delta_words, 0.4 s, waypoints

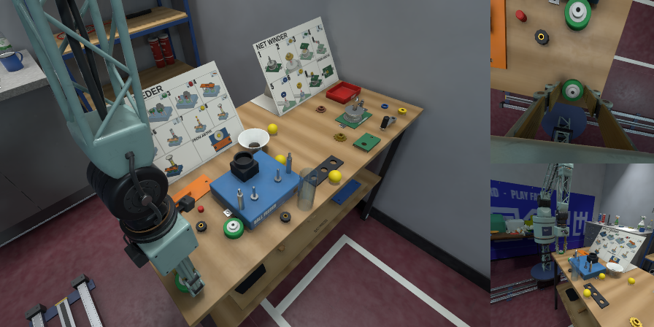R -189 598 242, 0 100 0, 73 0 -69, 62. Base. Camera 626, -6 70 71, 100 8 0

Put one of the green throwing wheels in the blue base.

R up 1 close 16 B500500500
